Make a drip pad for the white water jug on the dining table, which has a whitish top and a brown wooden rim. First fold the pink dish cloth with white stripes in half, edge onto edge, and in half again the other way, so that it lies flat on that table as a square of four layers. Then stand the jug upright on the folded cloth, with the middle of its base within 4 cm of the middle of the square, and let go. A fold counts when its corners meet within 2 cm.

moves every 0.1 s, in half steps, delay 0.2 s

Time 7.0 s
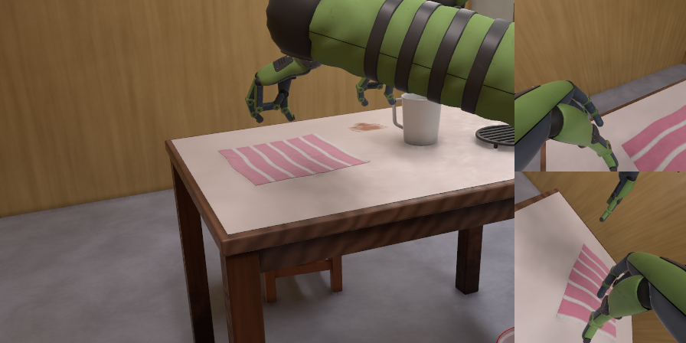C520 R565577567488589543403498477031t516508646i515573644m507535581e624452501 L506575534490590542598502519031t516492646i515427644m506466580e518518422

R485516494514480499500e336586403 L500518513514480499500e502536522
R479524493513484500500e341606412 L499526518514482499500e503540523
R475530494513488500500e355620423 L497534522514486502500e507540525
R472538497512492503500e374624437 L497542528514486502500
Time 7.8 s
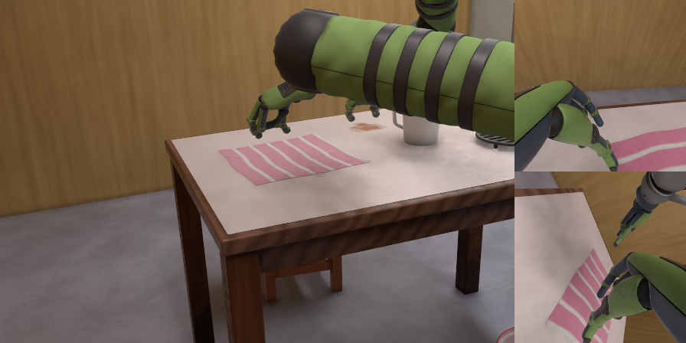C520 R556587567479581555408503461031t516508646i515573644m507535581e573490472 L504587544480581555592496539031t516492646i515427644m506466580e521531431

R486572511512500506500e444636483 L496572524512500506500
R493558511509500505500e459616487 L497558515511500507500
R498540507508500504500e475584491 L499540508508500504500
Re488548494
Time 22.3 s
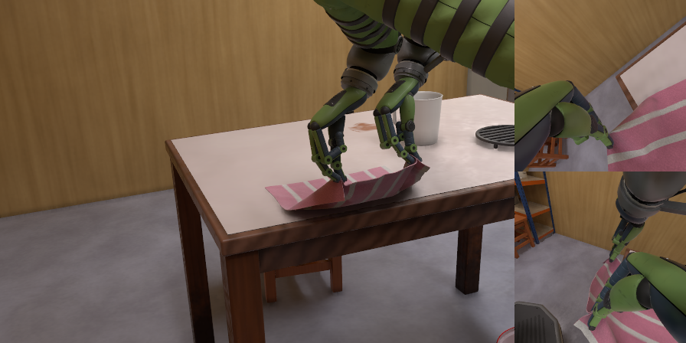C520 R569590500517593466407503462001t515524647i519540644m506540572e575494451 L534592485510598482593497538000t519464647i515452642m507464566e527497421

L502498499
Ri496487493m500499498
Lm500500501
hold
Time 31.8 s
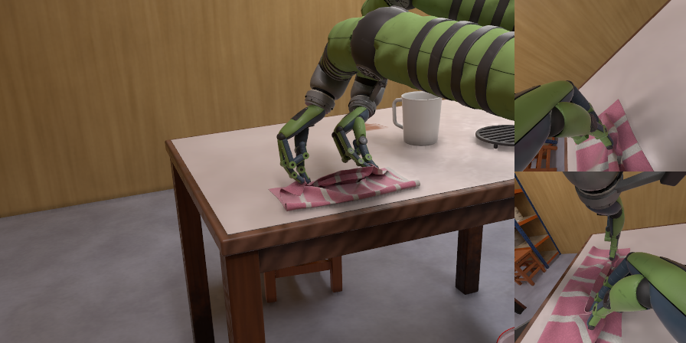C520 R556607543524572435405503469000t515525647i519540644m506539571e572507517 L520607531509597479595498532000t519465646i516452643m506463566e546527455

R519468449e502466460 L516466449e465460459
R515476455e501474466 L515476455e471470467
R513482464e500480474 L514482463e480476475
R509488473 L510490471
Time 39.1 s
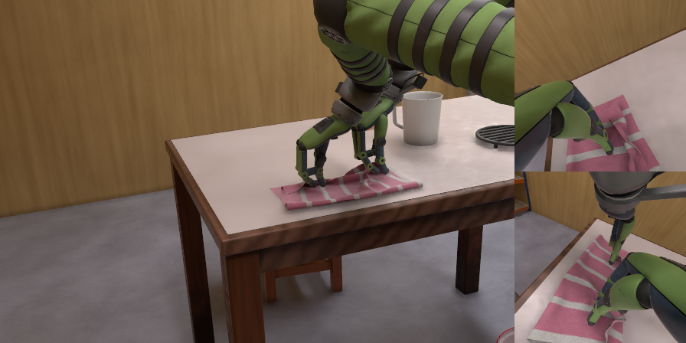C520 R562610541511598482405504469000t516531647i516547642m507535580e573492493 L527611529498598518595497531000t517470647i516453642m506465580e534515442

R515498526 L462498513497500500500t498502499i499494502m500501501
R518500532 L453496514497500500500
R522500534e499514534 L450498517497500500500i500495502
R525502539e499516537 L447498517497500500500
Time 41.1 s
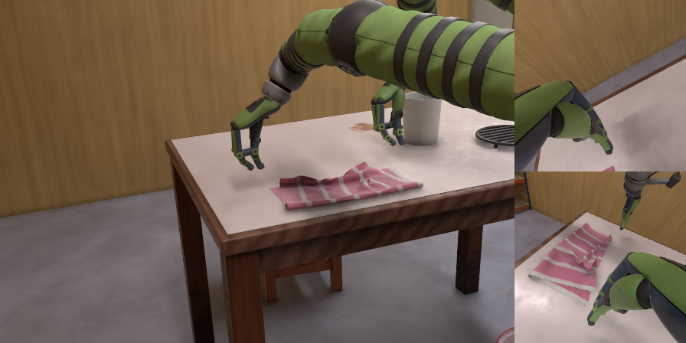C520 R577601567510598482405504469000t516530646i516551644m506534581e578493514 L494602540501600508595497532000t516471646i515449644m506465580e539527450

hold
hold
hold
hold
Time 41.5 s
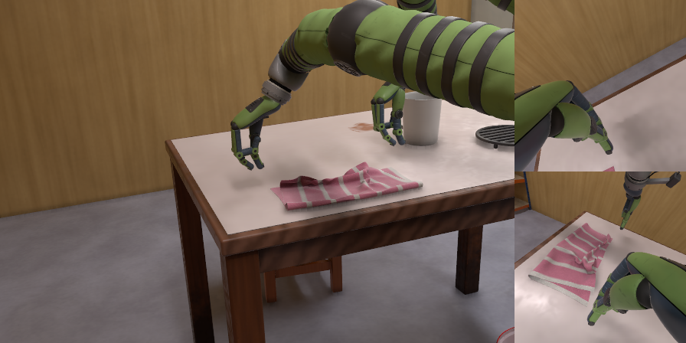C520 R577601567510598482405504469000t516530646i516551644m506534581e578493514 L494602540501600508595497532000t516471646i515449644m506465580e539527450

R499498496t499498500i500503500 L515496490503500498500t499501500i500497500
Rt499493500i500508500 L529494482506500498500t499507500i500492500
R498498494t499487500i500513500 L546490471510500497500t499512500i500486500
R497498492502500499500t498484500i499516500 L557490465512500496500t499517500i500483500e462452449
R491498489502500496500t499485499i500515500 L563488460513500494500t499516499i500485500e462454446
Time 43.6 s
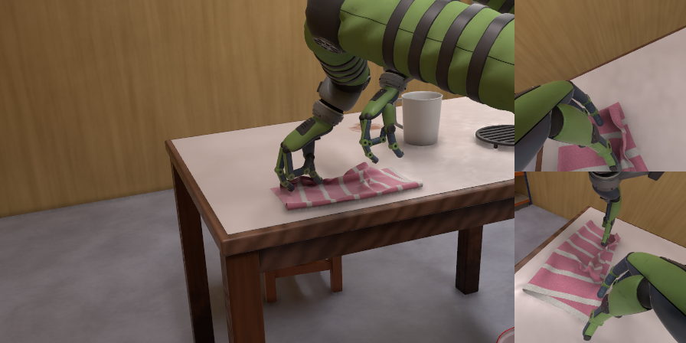C520 R570608558516597483406510469027t516511646i515573644m506533581e573496505 L520611533505598520595489531029t516491646i516427644m506467581e532518441

R502510499 L487498523
R502508499 L491498520
L494498515
R500502497
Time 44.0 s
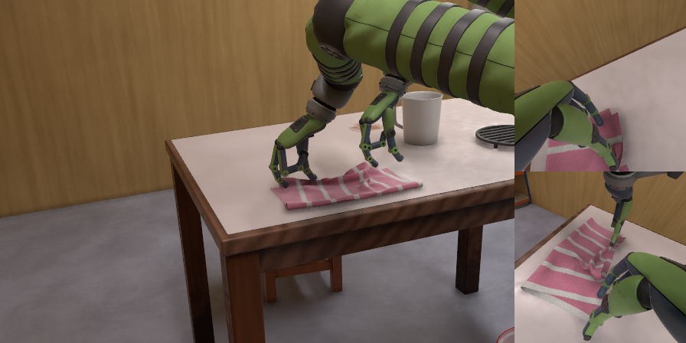C520 R570610558515597483406510469027t516511646i515573644m506533581e573497506 L517611538505598520595489531029t516491646i516427644m506467581e535521444

hold
hold
hold
hold
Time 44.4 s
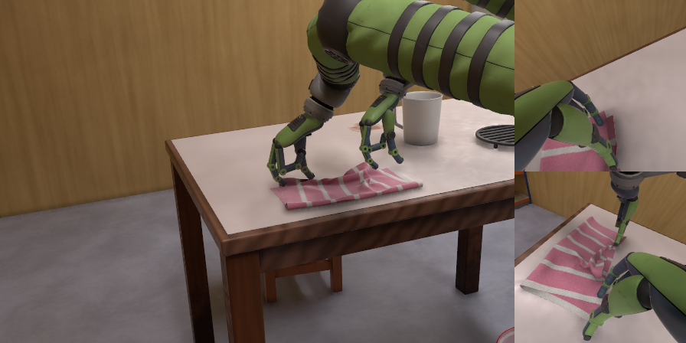C520 R570611558515597483406510469027t516511646i515573644m506533581e573497506 L516611540505598520595489531029t516491646i516427644m506467581e535522445

hold
L500500497
L500502497
R500500497 L500504497
L502504499
L502504499
R502500499 L502504499
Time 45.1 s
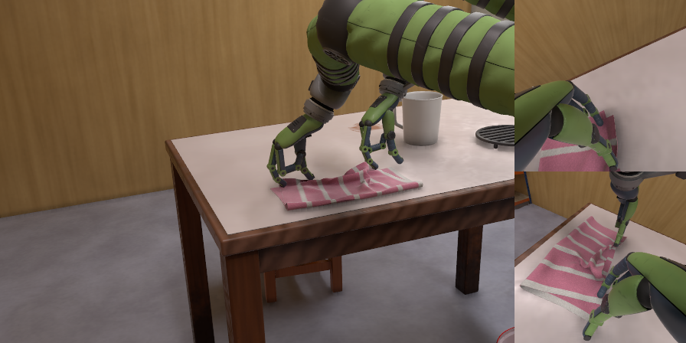C520 R570611558515597483406510469027t516511646i515573644m506533581e573497506 L516612540505598520595489531029t516491646i516427644m506467581e535522445

hold
hold
hold
Li499500501
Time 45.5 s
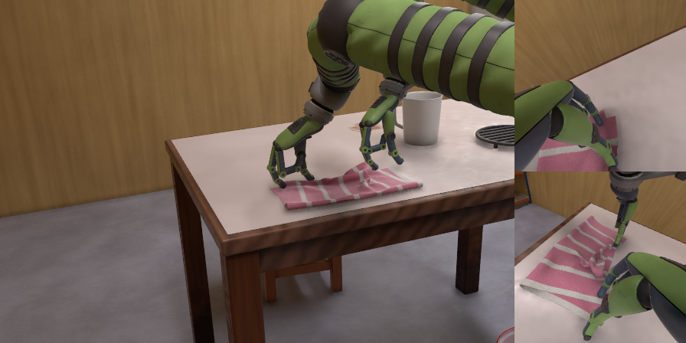C520 R570611558515597483406510469027t516511646i515573644m506533581e572497506 L516612540504598520595490531029t516491646i516427643m506467581e535523445

R504498499
R508500501
R514500502
R517498502
R518498504 Li500499500
R521500504
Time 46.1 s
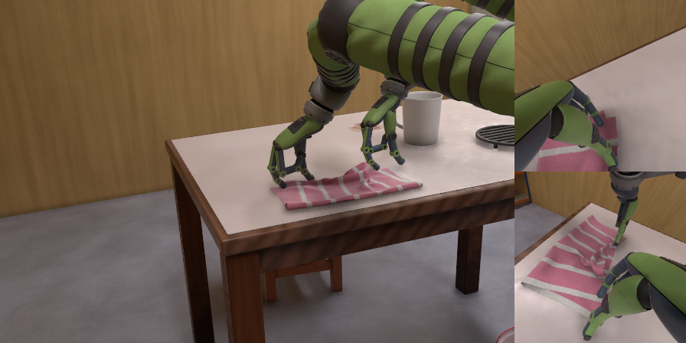C520 R571612559515597483406510469027t516511646i515573644m506533581e573497507 L516612540504598520595490531029t516491646i515427644m506467581e535522445

R521500504
R521500504
R518500504
R515500503
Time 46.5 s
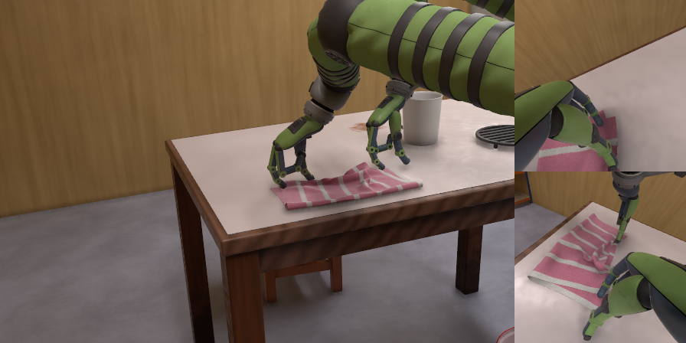C520 R575612560515597483406510469027t516511646i515573644m506533581e574497509 L516612540504598520595490531029t516491646i515427644m506467581e535522445

R512500503
Li500499500
hold
hold
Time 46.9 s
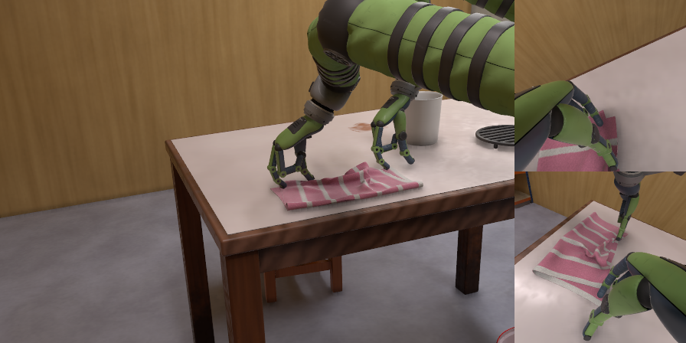C520 R577612561515597483406509469027t516511646i515574644m506533581e574497511 L516612540504598520595490531029t516491646i515427644m506467581e535522445

R500492497
R498484497 L500502497
R487480493
R473482488
R463492486
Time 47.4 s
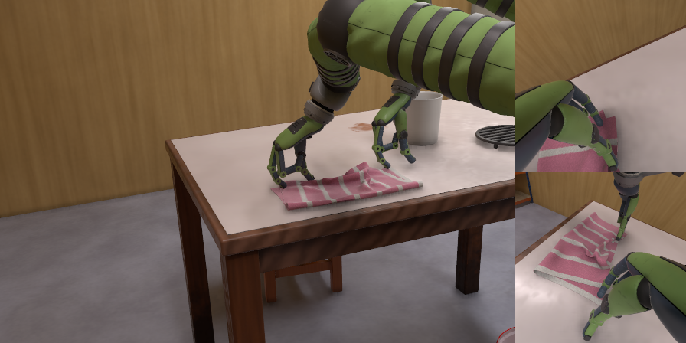C520 R577611561515597483405509469027t516511646i515573644m506533581e575496510 L516612540504598520595490531029t516491646i515427644m506467581e535523445

R463500486
R474510490e487516487
R485514491
R493512495
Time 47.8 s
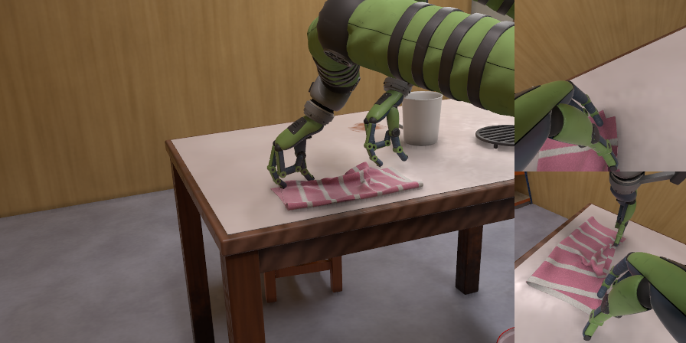C520 R571610559516597483406510469027t516511646i515573644m506533581e574496507 L516612540504598520595490531029t516491646i515427643m506467581e535523445

R498508497
hold
hold
Li500498501
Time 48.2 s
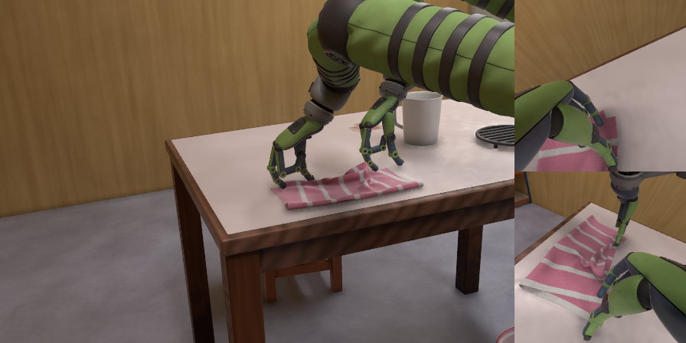C520 R570612558515597483406510469027t516511646i515573644m506533581e573498507 L516612540504598520595490531029t516491646i515427643m506467581e535523445

hold
Ri500501500
hold
R506500501i500502500
R510500500
R514500502
R518500504i499500501
R522500505
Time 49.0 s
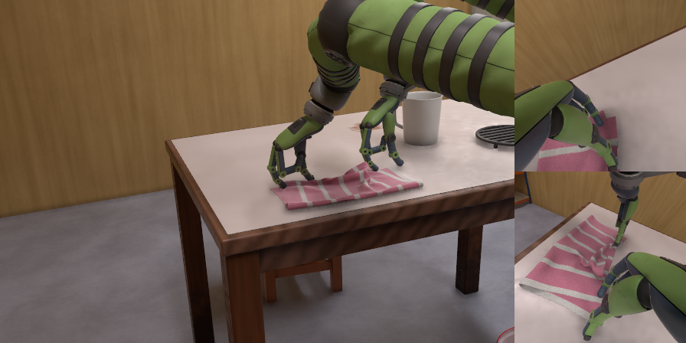C520 R570612558515597483405509469028t516511646i515574643m506533581e573498507 L516612540504598520595490531029t516491646i515427644m506467581e535523445

R524500504 Li500497501
R525502506i500497500
R524500504i500496500
R522500505
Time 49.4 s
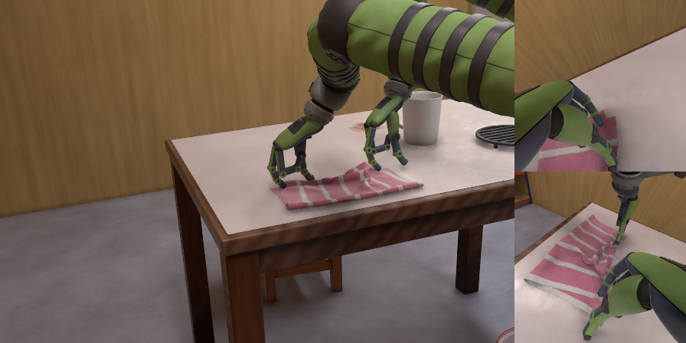C520 R573612559515597483405509469029t516511646i515577644m506533581e574497509 L516612540504598520595490531029t516491646i515427644m506467581e535523445

R518500504i500496500
R514500502
R511500501i500497499
Li499497500
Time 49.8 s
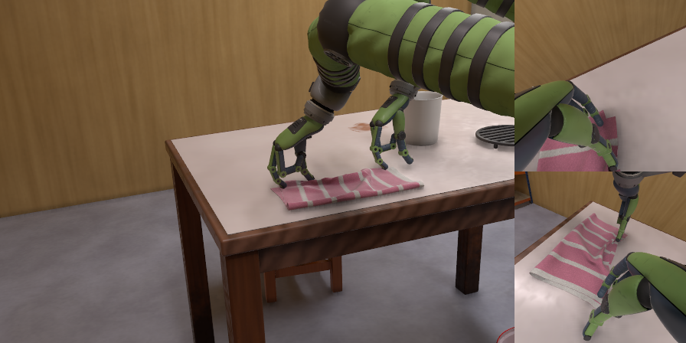C520 R576612560515597483405509469027t516511646i515574644m506533581e575497511 L516612540504598520595490531029t516491646i515427644m506467581e535523445

hold
hold
Ri501500500
Ri501501500
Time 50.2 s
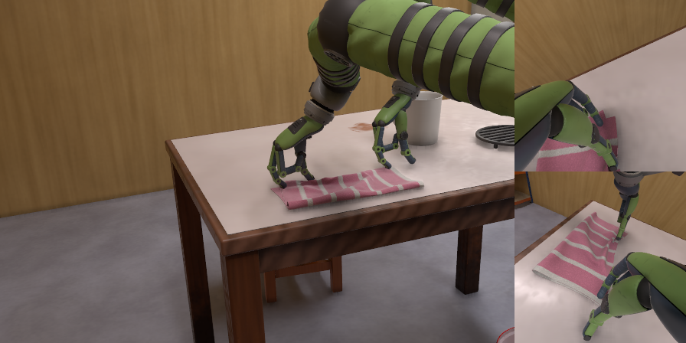C520 R578612561515597483405509469026t516511646i515572643m506533581e575497511 L516612540504598520595490531029t516491646i515427643m506467581e535523445

Li500497501
R500500497i500501500
R500502497
L498502494
Ri499501501 L495502491
Ri499502501 L490502485
L488502482
L485502478
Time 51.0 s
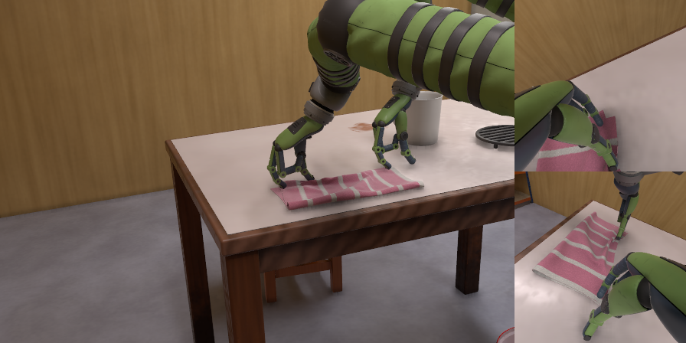C520 R578612561515597483405509469027t516511646i515572643m506533581e575497512 L516612539504598520595490531029t516491646i515427644m506467581e535522445

Ri500502501 L484502477
Ri500502501 L483500475
L484500477
L487500480i499495501
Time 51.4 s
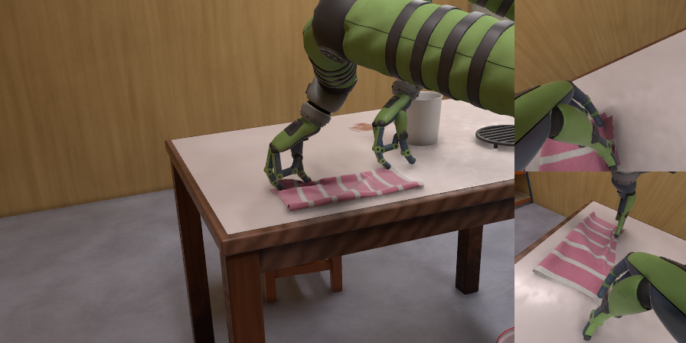C520 R577612561515597483405509469027t516511646i515573644m506533581e575497512 L514612536504598520595490531029t516491646i515428644m506467581e532521442

L489502483
L493502488
hold
L496500495i500494502
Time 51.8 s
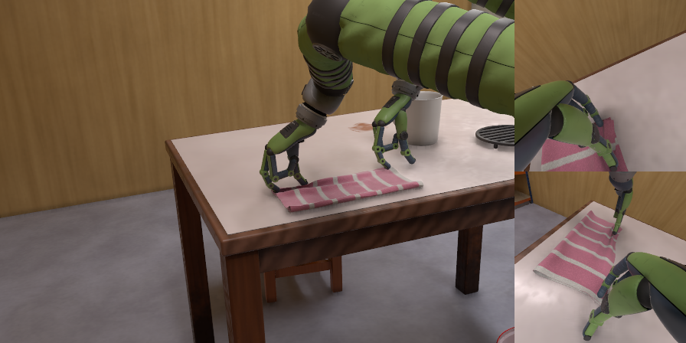C520 R577612561515597483405509469027t516511646i515574644m506533581e575497512 L512612533504598520595489531029t516491646i515428644m506467581e531520440

hold
Li500493501
hold
L498502497
R502498499 L498498497
R503490498 L499490496i499494501
R503478498 L500478497
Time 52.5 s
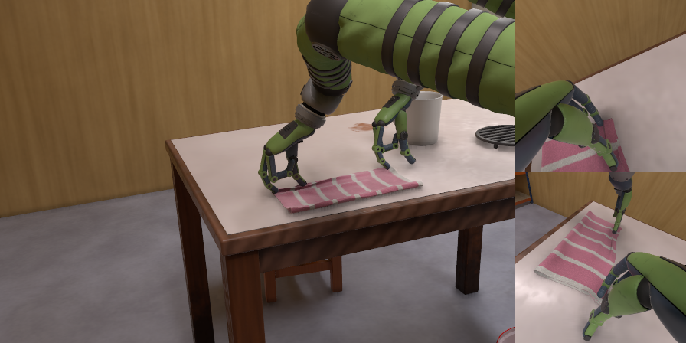C520 R577612561515597483405509469028t516511646i515574644m506533581e575497512 L511612533504598520595489531029t516491646i515427644m506467581e531520440

R504460499i500499500 L508462497500504500500
R508444504e510472484 L514450499500510500500t499498500i500503499e496476485
R515432509e514468486 L518450496500518500500t499494501i501510498m501500498
R521424511e518464488 L520458497500524500500t499501500i501505499m501500500
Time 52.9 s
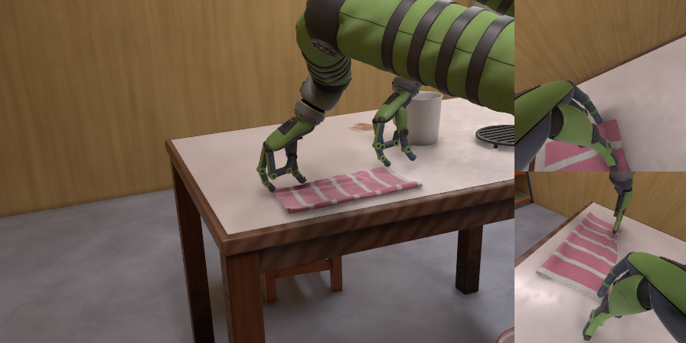C520 R578608561515597483405510469028t516511646i515575644m506533581e577493510 L512608533505598520595489530032t516491646i514421645m506467581e531516438

R527414515e527456489 L519464495500524500500
R528408516e530454489 L520466497502524499500m500500501
R528412516e531458491 L518470496502520499500
R523426513e525468493 L515474496500516500500
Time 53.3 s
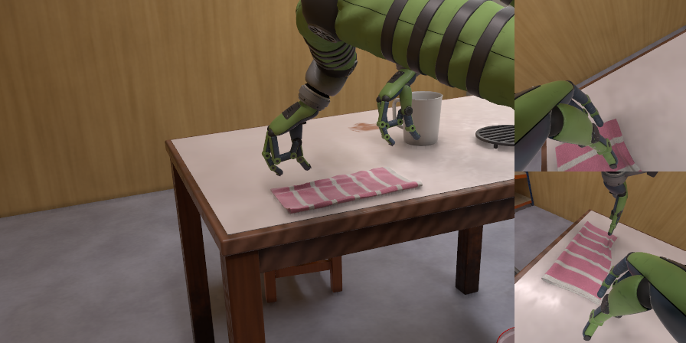C520 R582594564515597483405509469028t516511646i515574644m506533581e581485508 L515601533507598519598490517028t517490647i515427644m507467581e529511434

R513456507e515482496 L510484497500510500500
R506480501
hold
hold
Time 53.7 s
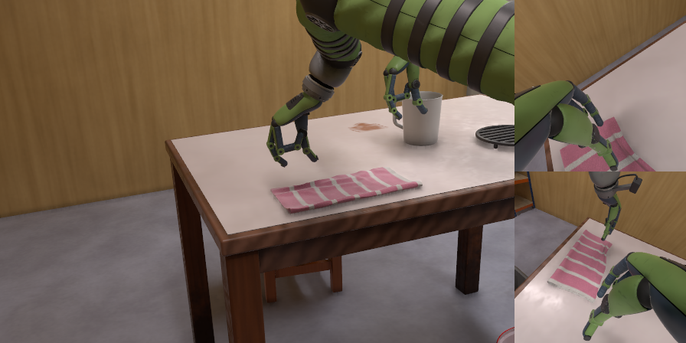C520 R585583566515597483405509469028t516511646i515574644m506533581e585481507 L518597532509598518599489508029t516491646i515427644m506467581e529509432

hold
R510486515502500503500 L507496499497512502500
R516476533505500506500 L516494500492522506500
R524464550507500509500e525488534 L522492503489532511500
R526460556507500512500e528488539 L527492505487536513500
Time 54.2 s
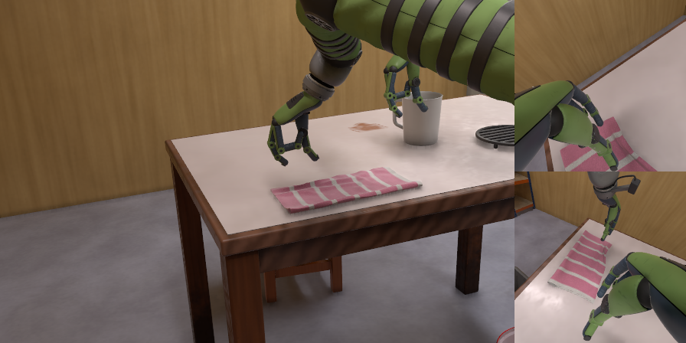C520 R586582567515598484405509469028t516511646i515574644m506533581e586480508 L518597532509598517599490504029t516491646i515427644m506467581e529509432

R526458559508500514500e531488542 L528490503487540513500
R526458559508500514500e534488542 L527490502486540511500
R523462551507500512500e530490535 L528490500486540511500
R519468541506498511500e525494529 L530490502487540513500
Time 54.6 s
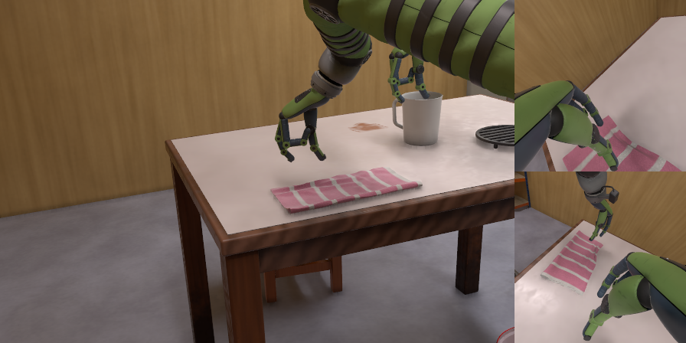C520 R590575578507599488405503469028t516511646i515574644m506533581e592477515 L523596533505600507598497482029t516491646i515427644m506467581e531506433

R516476530506500508500 L531490504487540513500
R513480523505500506500 L531490504489540511500
R511482520505500506500 L531492501486540511500
R511484520505500506500 L532494502486540511500
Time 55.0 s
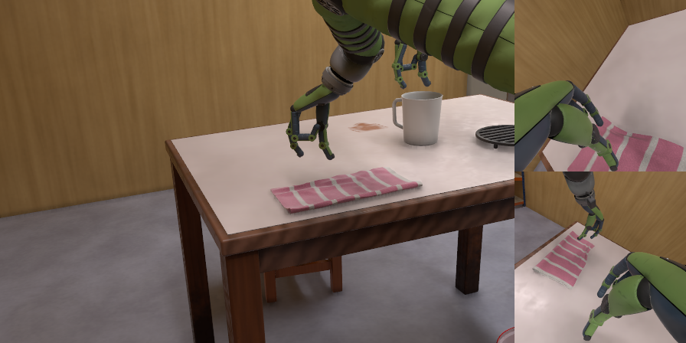C520 R592570586501600492405499469028t516511646i515574644m506533581e596476519 L527594533498600498591501458029t516491646i515427644m506467581e533504434

R509486518505500506500 L532492502486540511500
R511486517502500506500 L532492502487540513500
R510486515502500506500 L532494502489540511500e504498505
R510486515504500505500 L531494504486538511500
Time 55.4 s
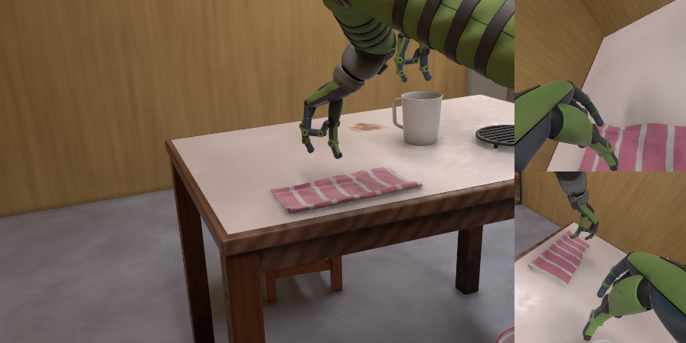C520 R594568590497600495405496469028t516511646i515574644m506533581e599475522 L533593534489599491577503437029t516491646i515427644m506467581e535502435

R508486517505500506500e507502512 L531496504486538511500
R510488515 L531496504486540511500
R510488515504500505500 L531496501489540511500
R508488514 L531496501487540513500
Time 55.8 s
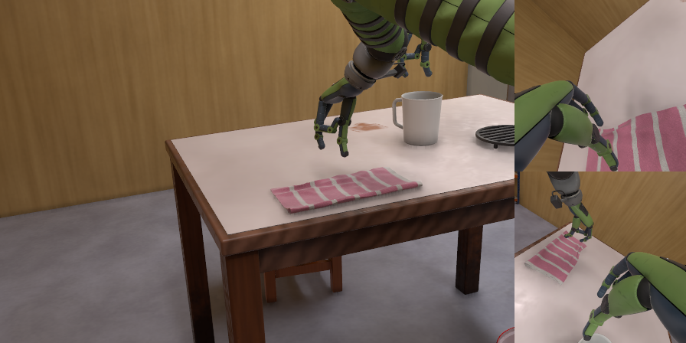C520 R595566593494600496405493468028t516511646i515574644m506533581e601475524 L537593535479597486560502420029t516491646i515427644m506467581e537501436

R508486517 L538498503487538513500
R512486521 L549502507487534516500
R518484532 L576508516486524521500
R521482539e513516536 L603514523487512528500e579514578
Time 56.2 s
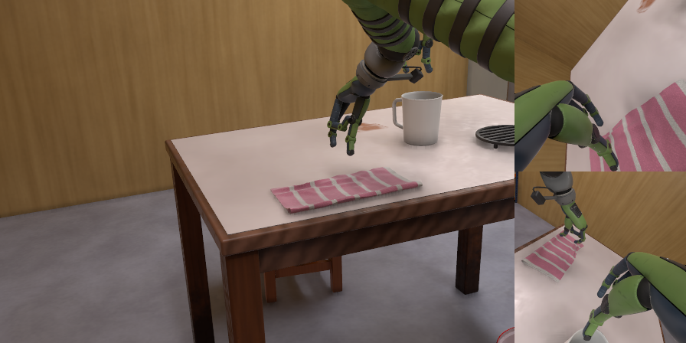C520 R597564597493600497406492468028t516511646i515574644m506533581e603475527 L543592535468594485538498408029t516491646i515427644m506467581e539499438

R524482543e513518538 L619526528488504533500
R521486539e511520537 L616538528489500534500
R516490530e512516531 L600546526491500527500
R513494523e510514525 L580550521493502521500
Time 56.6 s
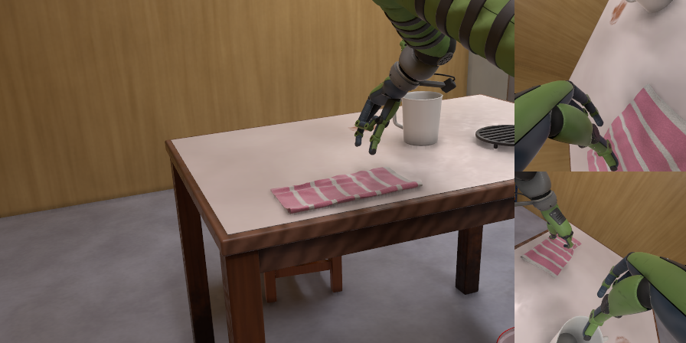C520 R600561604493600497406492468028t516511646i515574644m506533581e605477533 L559596540451585480531496405029t516491646i515427644m506467581e555503452

R511496514e506510518 L554546513496502514500
R506496508 L536540507497500510500
L518524504
R502498499
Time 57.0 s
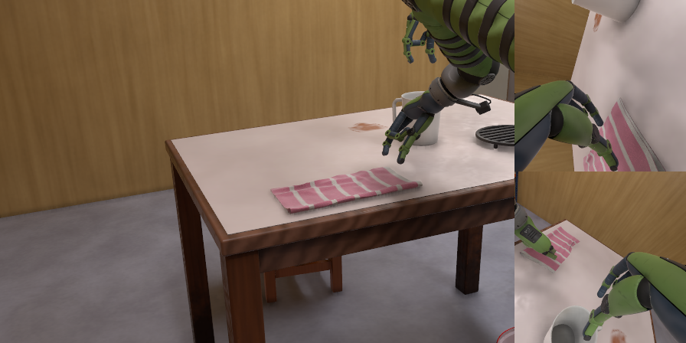C520 R602560609493600497406492468028t516511646i515574644m506533581e607479536 L572604543441577477531496405029t516491646i515427644m506467581e568510462

L502500499
hold
hold
hold
R500496497
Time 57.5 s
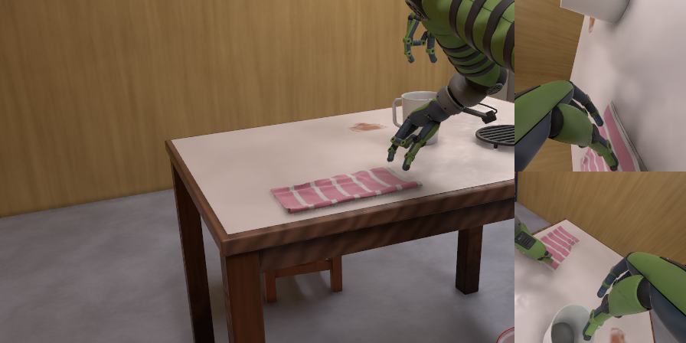C520 R603560609493600497405492468028t516511646i515574644m506533581e607479536 L574606544440577477532496405029t516491646i515427644m506467581e569512463

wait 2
L500512497
L500526497
L500532497
L500530497
L500522497
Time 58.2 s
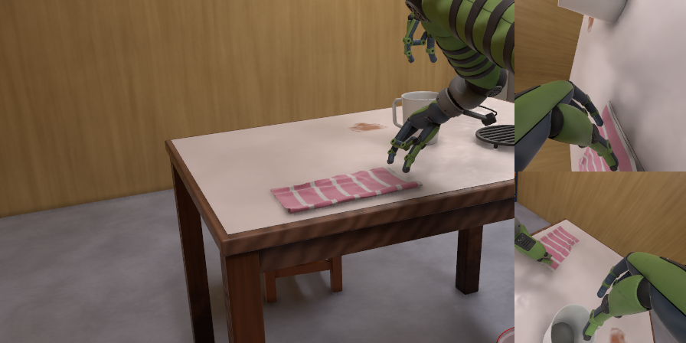C520 R603560609493600497405492468028t516511646i515574644m506533581e607479536 L574609544440577477532496405029t516491646i515427644m506467581e569514464

L502516499
hold
hold
hold
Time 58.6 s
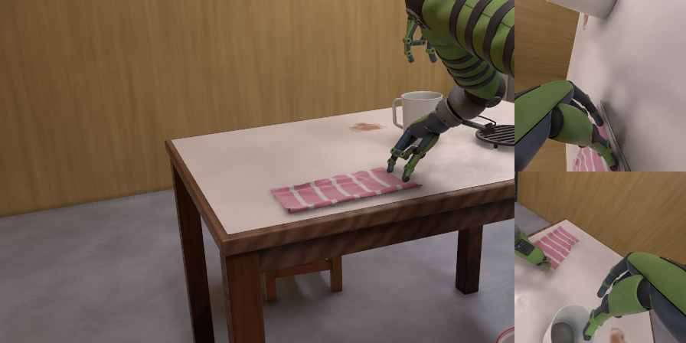C520 R603560609493600497405492468028t516511646i515574644m506533581e607479536 L574613544440577477532496405030t516492646i515427644m506467581e570516465

hold
L500502497t499500499
hold
hold
L500504497t499501500i500499501
hold
hold
Lt499501499
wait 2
Lt499495500i500505500
Lt500495500
Lt500495500i501506500
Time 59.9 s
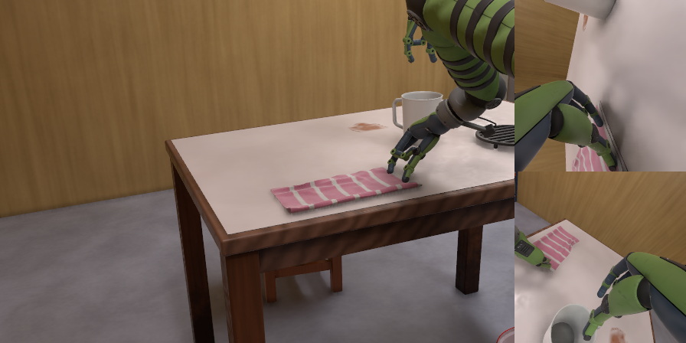C520 R603560609493600497405492468028t516511646i515574644m506533581e607479536 L574613544440577477532497405028t515490646i515428644m506467581e570516465

Lt500495500i501506500
Lt500495500i501506500
L502504496t500495500i500506500
Lt500495500i500506500
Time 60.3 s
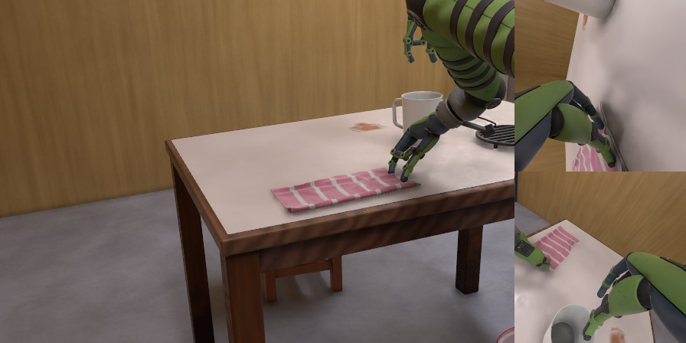C520 R603560609493600497405492468028t516511646i515574644m506533581e607479536 L574613544440577477532496405020t515486646i515435644m506466581e570516465

Lt500495500i500506500
Lt500495500i500506500
Lt500495500i500506500
Lt500495500i500507499
